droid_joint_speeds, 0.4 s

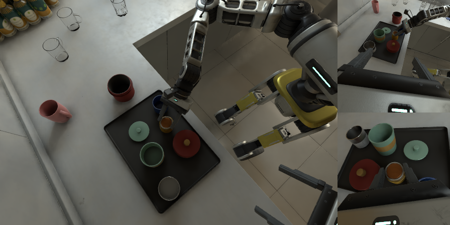R joints 78 47 -88 103 -124 41 33, 568 -112 872, 61 43 -66, 57 -82 0, 50. L joints 45 56 -7 117 -78 84 -19, 423 201 1078, 39 -74 -55, -90 -42 -7, 110. Torso joints 330. Camera 634 76 1505, -13 -33 -94, -92 39 -1

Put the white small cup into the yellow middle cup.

[-0.01, 0.00, 0.00, -0.01, -0.01, -0.01, 0.00, 0.29, 0.00, 0.00, 0.00, 0.00, 0.00, 0.00, 0.00, 0.00, 0.000]
